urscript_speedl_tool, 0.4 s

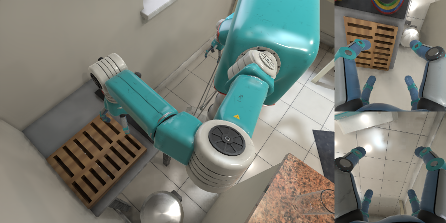R 334 1002 962, 0 100 0, -22 0 98, 109, tips 0 -61 123, 61 0 123, 0 62 124, -61 0 123. L -123 578 290, -1 100 0, 97 1 24, 90, tips 0 52 123, 52 0 123, 0 -52 123, -51 0 123. Base. Camera 1670, 2 88 47, 100 -2 0

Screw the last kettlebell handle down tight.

halt
